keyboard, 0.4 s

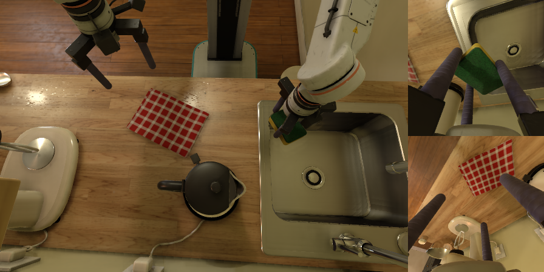R -211 416 311, 0 100 0, 100 0 -5, 116. L 208 569 211, 0 100 0, 100 0 -7, 74. Camera 1601, -4 96 29, 100 5 0

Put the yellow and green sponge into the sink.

L> d86 f46 s31 x22
